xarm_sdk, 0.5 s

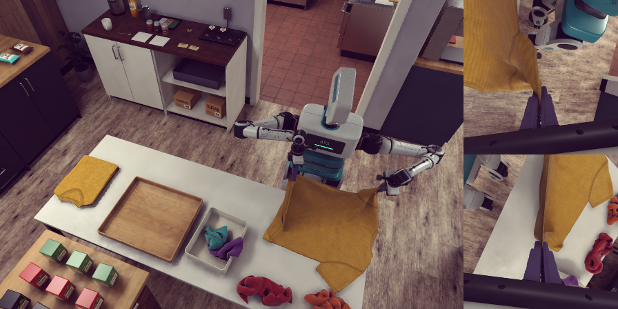R 339 -104 311, 25 9 -96, 91 33 26, 3. L 173 360 218, -32 -11 -94, -89 -32 34, 3. Base. Camera 1392 -43 1721, -59 -23 -77, -36 93 -1
right.set_servo_cartesian([339.3, -103.9, 311.3, 164.8, 0.2, 109.6])
right.set_gripper_position(18)
left.set_servo_cartesian([172.9, 360.1, 217.6, 160.2, 0.3, -70.4])
left.set_gripper_position(20)
base.move(0.0, 0.0, 0.0)

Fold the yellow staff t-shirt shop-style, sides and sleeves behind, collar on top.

right.set_servo_cartesian([328.0, -127.2, 282.2, 169.7, -0.1, 106.6])
right.set_gripper_position(0)
left.set_servo_cartesian([182.3, 344.6, 211.4, 159.9, 0.2, -73.5])
left.set_gripper_position(0)
